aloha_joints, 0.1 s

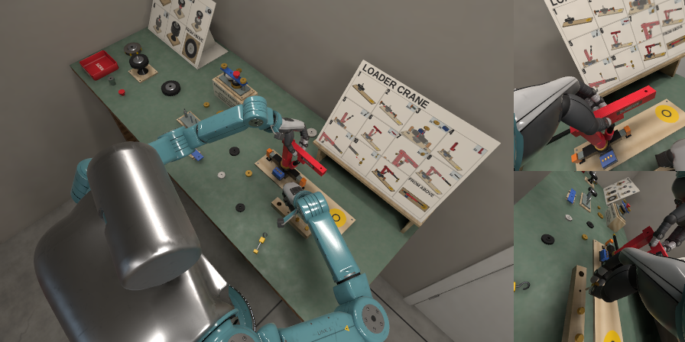R joints 67 29 -75 103 59 -59 9, 465 -16 95, 3 -1 -100, 47 88 0, 5, tips 16 37 124, 24 56 125, 7 57 126. L joints 58 20 -38 95 40 -83 51, 581 75 202, -3 -40 -92, -100 1 2, 15, tips 15 -31 124, 24 -61 125, 6 -61 125. Torso joints 349. Base. Camera 78 -275 1043, 35 39 -85, 74 -68 0
[1.007, 0.352, -0.658, 1.660, 0.697, -1.441, 0.885, 0.16, 0.015, -0.031, 0.124, 0.024, -0.061, 0.125, 0.006, -0.061, 0.125, 1.170, 0.512, -1.306, 1.806, 1.023, -1.034, 0.157, 0.05, 0.016, 0.037, 0.124, 0.024, 0.056, 0.125, 0.007, 0.057, 0.126, 0.349, 0.000, 0.000, 0.000]

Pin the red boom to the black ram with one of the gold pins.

[1.007, 0.352, -0.658, 1.659, 0.697, -1.441, 0.885, 0.00, 0.017, -0.048, 0.119, 0.023, -0.054, 0.123, 0.006, -0.054, 0.122, 1.219, 0.524, -1.317, 1.849, 1.015, -1.059, 0.075, 0.00, 0.016, 0.042, 0.123, 0.024, 0.054, 0.125, 0.006, 0.053, 0.124, 0.349, 0.000, 0.000, 0.000]
